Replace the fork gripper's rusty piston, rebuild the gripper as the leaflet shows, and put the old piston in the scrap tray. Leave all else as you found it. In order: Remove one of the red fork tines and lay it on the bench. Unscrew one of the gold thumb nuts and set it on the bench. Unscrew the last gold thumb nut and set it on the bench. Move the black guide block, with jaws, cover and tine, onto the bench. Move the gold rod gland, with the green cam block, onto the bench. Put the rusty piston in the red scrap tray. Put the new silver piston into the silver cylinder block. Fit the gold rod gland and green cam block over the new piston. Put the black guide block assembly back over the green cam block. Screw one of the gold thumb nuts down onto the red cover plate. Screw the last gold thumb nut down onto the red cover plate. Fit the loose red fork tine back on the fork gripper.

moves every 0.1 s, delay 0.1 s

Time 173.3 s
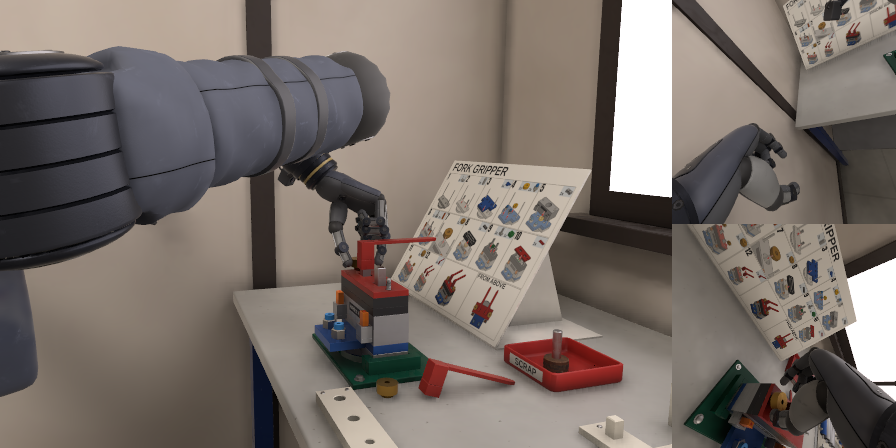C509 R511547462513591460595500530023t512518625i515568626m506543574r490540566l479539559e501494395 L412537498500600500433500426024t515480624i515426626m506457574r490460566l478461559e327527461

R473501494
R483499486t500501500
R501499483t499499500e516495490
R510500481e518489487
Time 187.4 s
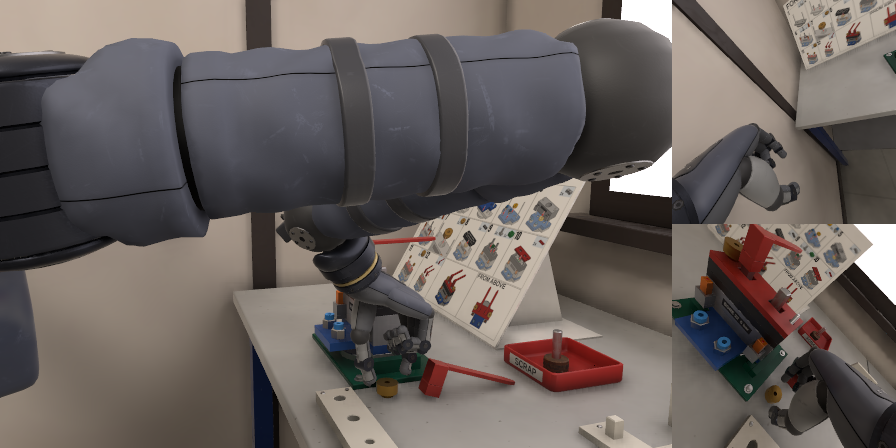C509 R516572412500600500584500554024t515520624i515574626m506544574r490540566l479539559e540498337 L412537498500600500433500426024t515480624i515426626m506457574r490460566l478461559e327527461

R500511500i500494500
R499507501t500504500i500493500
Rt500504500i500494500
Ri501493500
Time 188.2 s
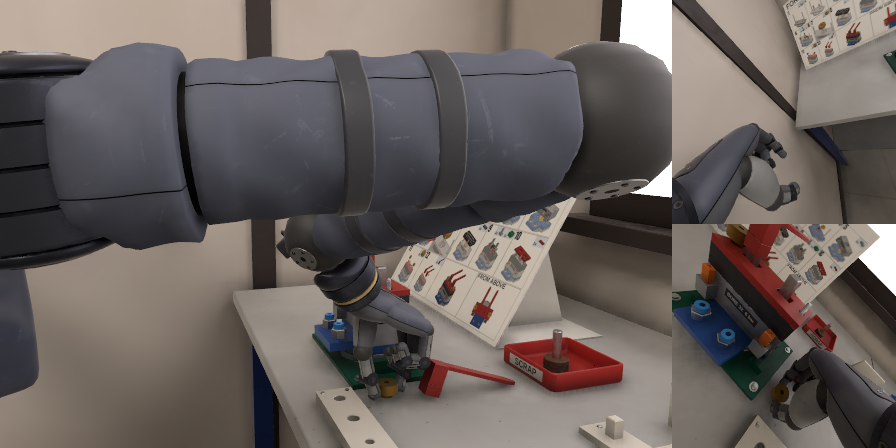C509 R516576412500600501584500554012t515527625i515565626m506544574r490540566l479539559e540500338 L412537498500600500433500426024t515480624i515426626m506457574r490460566l478461559e327527461

Rt503530488i506470486m500500497l501500497
Rt503530488i506469486m500500497r500500497
Ri504469486m500500497r500500497l501501498
R501499500m500500497l500500498
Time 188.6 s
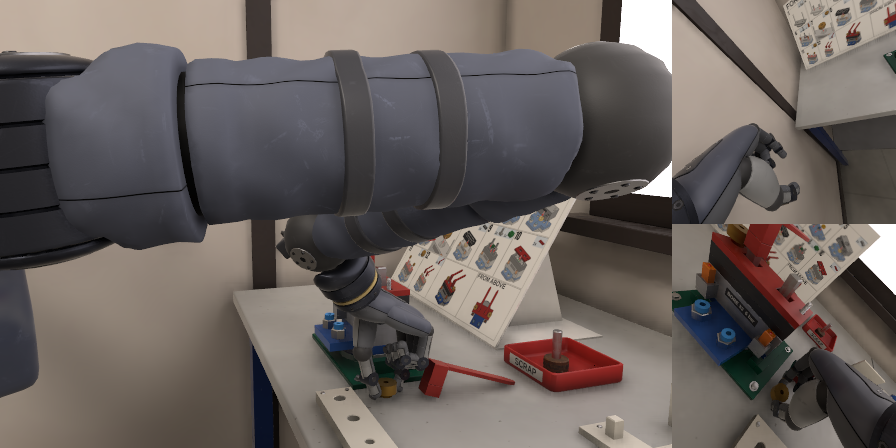C509 R515576412500600500584500554009t515529624i515562625m506544570r490540563l479539556e540500338 L412537498500600500433500426024t515480624i515426626m506457574r490460566l478461559e327527461

R501493500m500500497r500500497l500500498
R500484501e499490499
R500474504500502500500m500500497r500501497l500501498e498483502
R501466509500504500500
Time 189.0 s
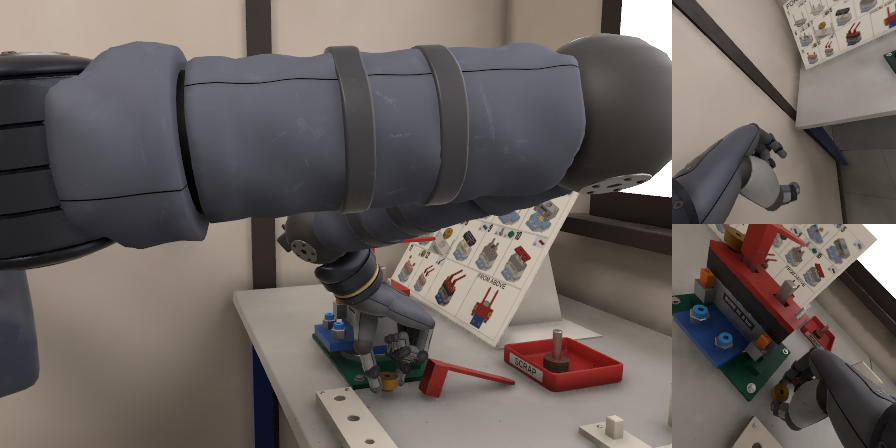C509 R516573412500600500584500554009t516529624i516563626m506544567r490540560l479539554e540498337 L412537498500600500433500426024t515480624i515426626m506457574r490460566l478461559e327527461

R501461513500505500500m500500497r500501498l500501498
R501459515500506500500
R502458516500507500500e493478513
R501459517499507500500m500501499r499501499l500501499e492477515
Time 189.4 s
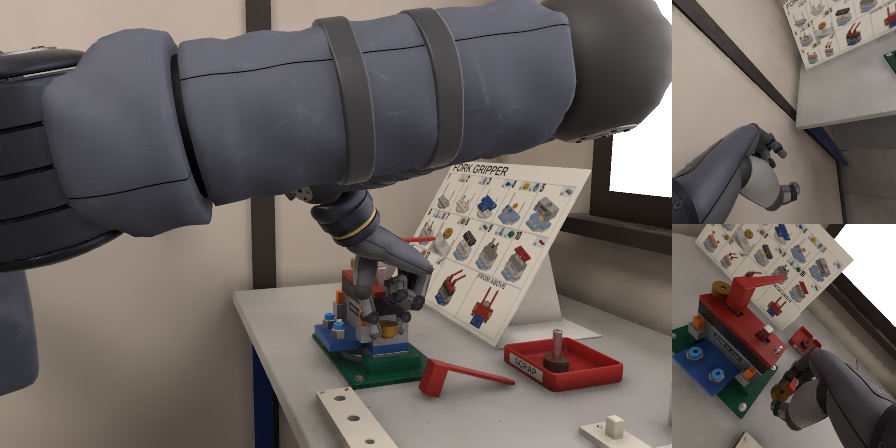C509 R516559417500600501587500549009t516529624i516563626m506544564r490541558l479541552e539490340 L412537498500600500433500426024t515480624i515426626m506457574r490460566l478461559e327526461

R501463522499509500500e490480522
R502471525500510500500
R502487521500508500500r500501499
R501501513500506500500
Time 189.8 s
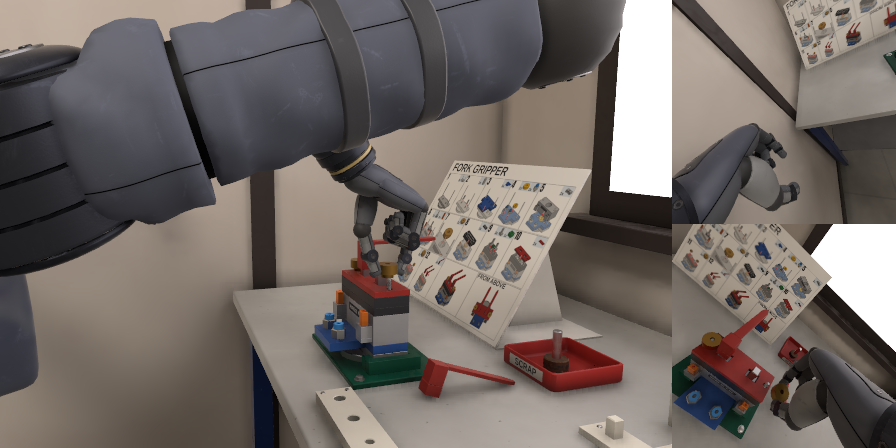C509 R517541427500600500594500535010t516529624i516563626m506545563r490542557l478542551e535482349 L412537498500600500433500426024t515480624i515426626m506457574r490460566l478461559e327527461

R501505506
hold
hold
hold
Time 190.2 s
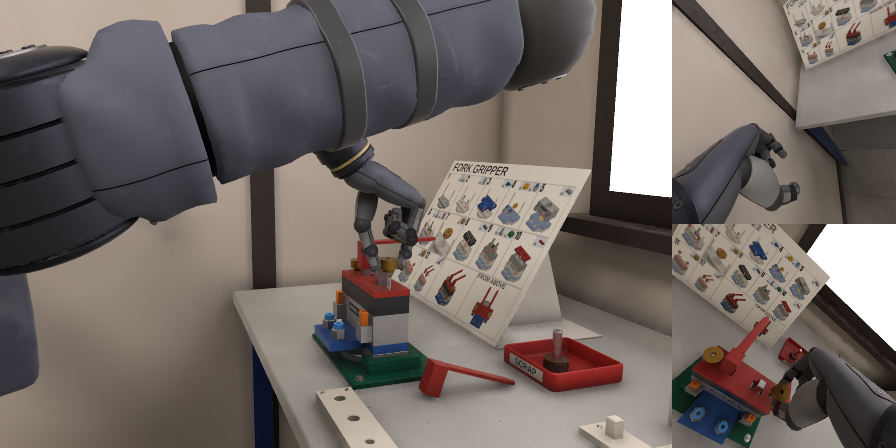C509 R517542430500600500595500530010t516529624i516563626m506545563r490542556l478542551e533482353 L412537498500600500433500426024t515480624i515426626m506457574r490460566l478461559e327527461

hold
R501503500
R502506500
R501507500
R500507500
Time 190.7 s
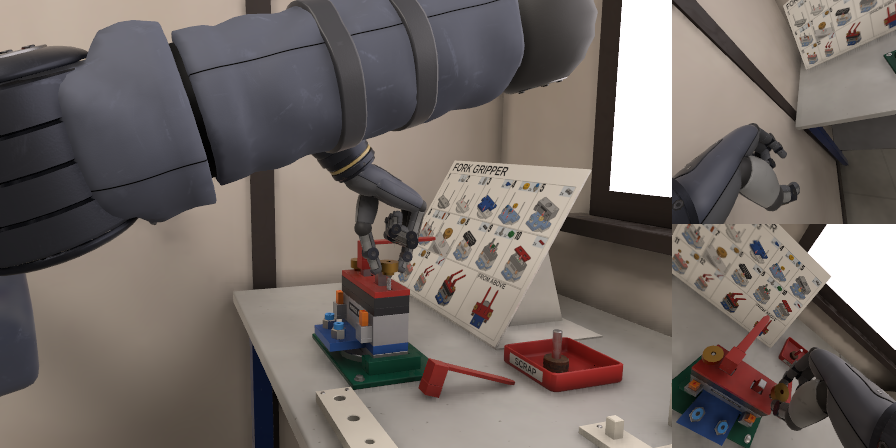C509 R518543430500600500595500530010t516529624i516563626m506545563r490542556l478542551e533483353 L412537498500600500433500426024t515480624i515426626m506457574r490460566l478461559e327527461

R500508500
R500507500
R500504500
hold
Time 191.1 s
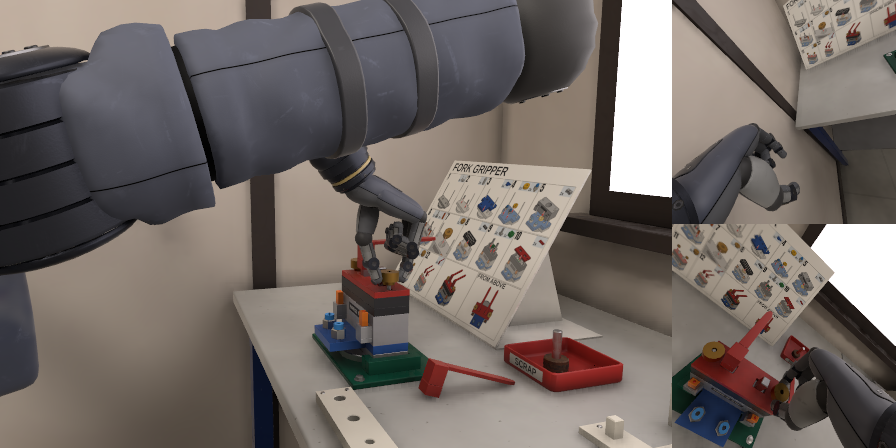C509 R518546430500600500595500530010t516529624i516563626m506545563r490542556l478542551e534485353 L412537498500600500433500426024t515480624i515426626m506457574r490460566l478461559e327527461

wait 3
Rt501516496i502484495
R500499500t500501500i500499500
Rt500499500i500501500
Rt500498500i500502500
Rt500497499i500503499
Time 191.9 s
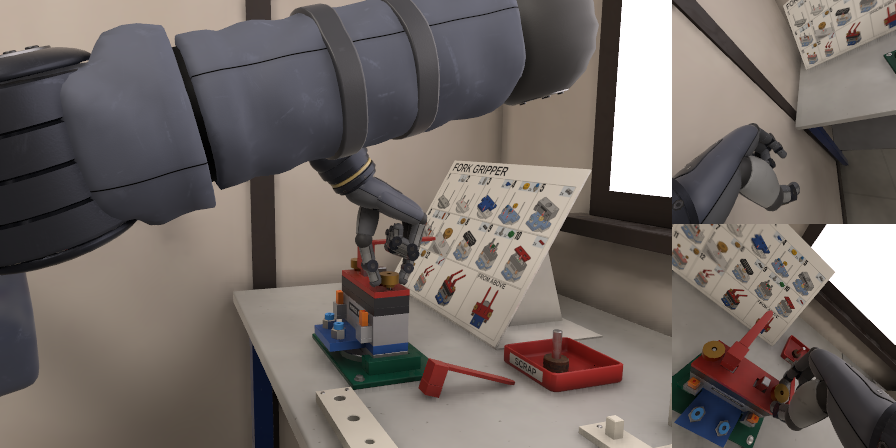C509 R518546430500600500595500530013t515526624i515565626m506545563r490542556l478542551e534485353 L412537498500600500433500426024t515480624i515426626m506457574r490460566l478461559e327527461

R501500500t500497500i500503500
R506500499i500503500
R510501499t500499500m500499505r500498503l500499501
R506502507t500501500r500497503
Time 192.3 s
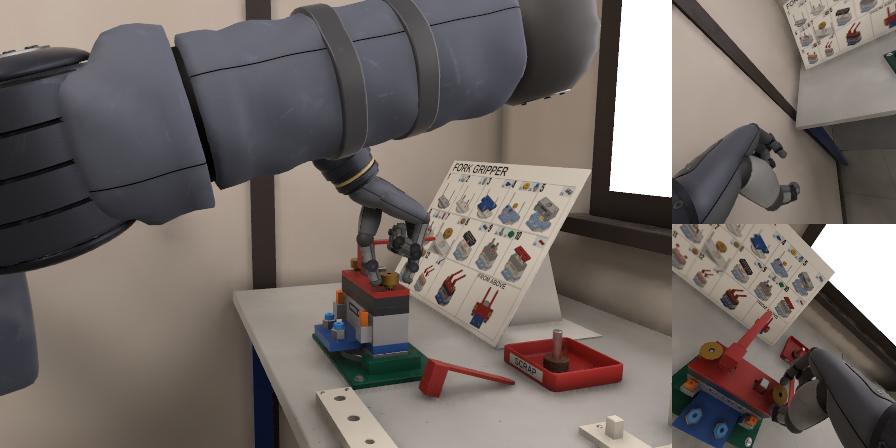C509 R519546430500600500595500530020t515522625i515568626m506545563r490542556l478542551e534485353 L412537498500600500433500426024t515480624i515426626m506457574r490460566l478461559e327527461

R498501514t500505500m500499505r500498503l500499501
R486501509500500499500t501508499r500500502l500500501e493496515
R480501499t503509499l501500502e495495509
R487500487t501504500m500500502r500501503e500497497
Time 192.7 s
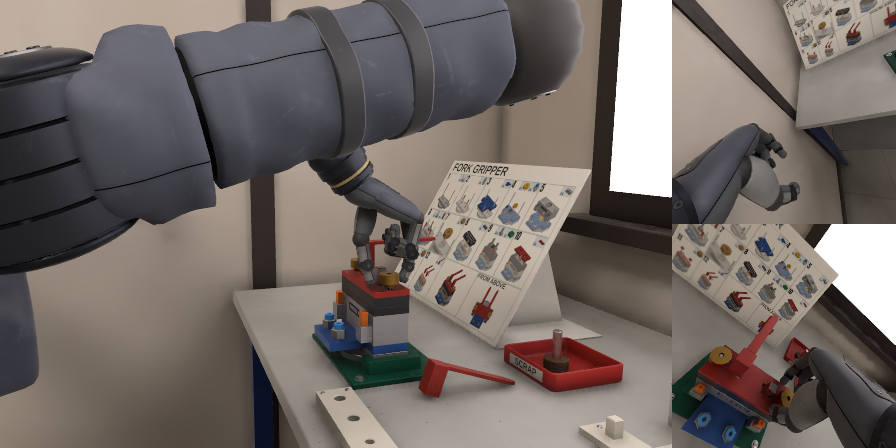C509 R516547433500600500595500530017t515524624i515569626m506543568r490540559l478541552e533485356 L412537499500600500433500426024t515480624i515426626m506457574r490460566l478461559e327527461

R498499480t501500500m500500502r500501503l501498503
R503500477t500498500m500500503r500500503l501498503
R503500479i500492498
R515499492i500491498m500500502r500500502l500500502
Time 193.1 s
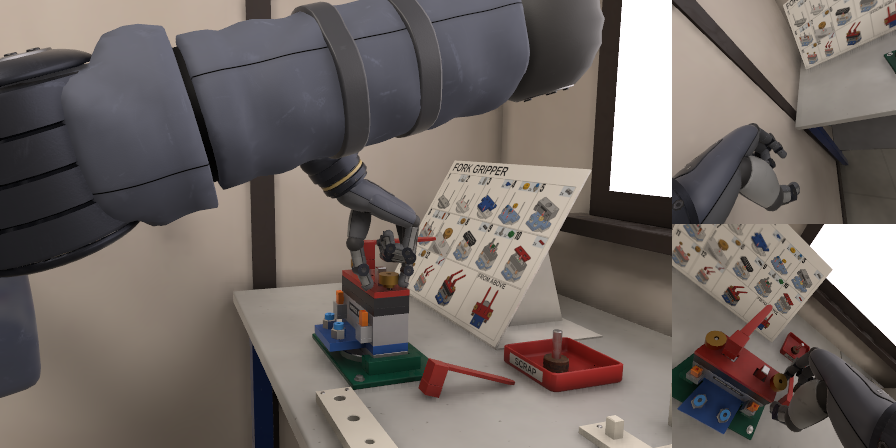C509 R515547426500600500595500530018t515525624i515573626m506543571r490541563l479539556e534484352 L412537498500600500433500426024t515480624i515426626m506457574r490460566l478461559e327527461

R528499506i500497499r500500502
R518501514i499500500m500500502l500500502
R500501516i500501501
R491500518r500500501l500500502
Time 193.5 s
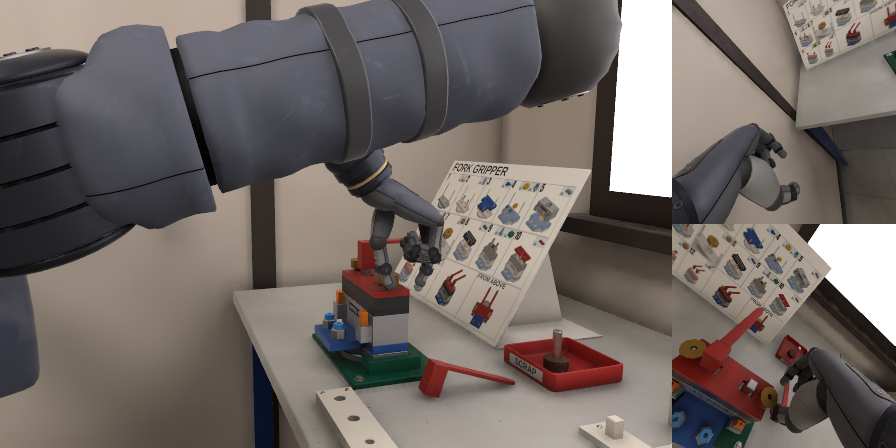C509 R522547428500600500595500530016t513524624i515568625m507543573r490541565l479539558e535485349 L412537498500600500433500426024t515480624i515426626m506457574r490460566l478461559e327527461

R488499520t505501501e492496520
R482500513t510504501 L499501501
R479500501t510508500
R488500487t503504500 L500500500
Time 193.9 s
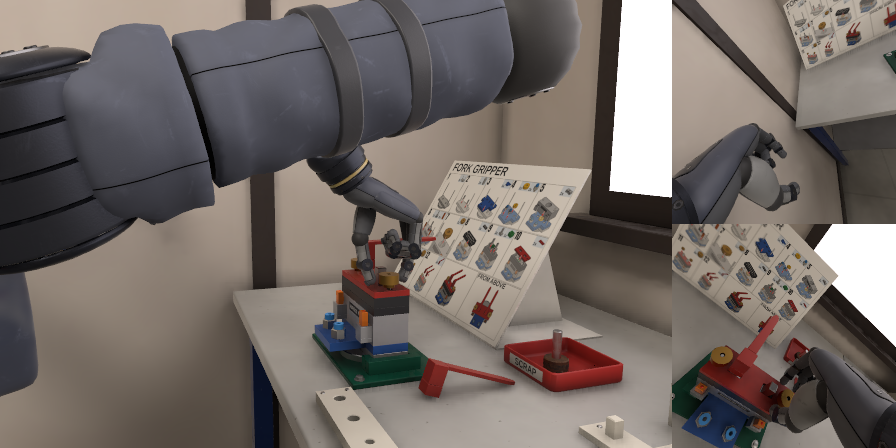C509 R516547434500600500595500531017t515524625i515569626m507543573r490541566l478539559e532484356 L411537498500600500433500426024t515480624i515426626m506457574r490460566l478461559e327527461

R499499479t499501500m500500501 L501498499
R503500476
R503500478t498499500i499492498
R515500492i500491498 L499500499
